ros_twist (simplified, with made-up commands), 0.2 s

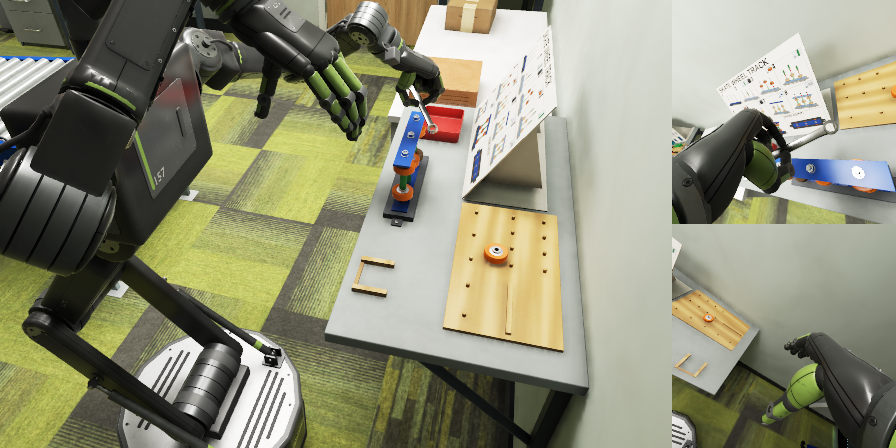R 405 -134 1282, 0 0 -100, 100 0 0, 96, tips 15 -12 123, 21 106 124, 4 106 125, -13 107 122, -28 104 102. L 480 386 1017, 6 3 -100, -89 -46 -7, 2, tips 18 -34 107, 18 -57 108, 7 -45 63, -10 -43 56, -22 -42 51. Base. Camera 590 -652 1599, -22 71 -67, 96 26 -3

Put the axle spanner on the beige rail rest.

right_twist: {linear: {x: 0.000, y: 0.000, z: 0.000}, angular: {x: 0.00, y: 0.00, z: 0.00}}
right_gripper: {position: 0.096}
right_thumb: {thumb_x: 0.000, thumb_y: 0.000, thumb_z: 0.000}
right_index: {index_x: 0.000, index_y: 0.000, index_z: 0.000}
right_middle: {middle_x: 0.000, middle_y: 0.000, middle_z: 0.000}
right_ring: {ring_x: 0.000, ring_y: 0.000, ring_z: 0.000}
right_little: {little_x: 0.000, little_y: 0.000, little_z: 0.000}
left_twist: {linear: {x: -0.018, y: -0.256, z: -0.018}, angular: {x: 0.01, y: 0.04, z: -0.45}}
left_gripper: {position: 0.000}
left_thumb: {thumb_x: 0.000, thumb_y: 0.000, thumb_z: 0.000}
left_index: {index_x: 0.000, index_y: 0.000, index_z: 0.000}
left_middle: {middle_x: 0.000, middle_y: 0.000, middle_z: 0.000}
left_ring: {ring_x: 0.000, ring_y: 0.000, ring_z: 0.000}
left_little: {little_x: 0.000, little_y: 0.000, little_z: 0.000}
cmd_vel: {linear: {x: 0.000, y: 0.000}, angular: {z: 0.00}}
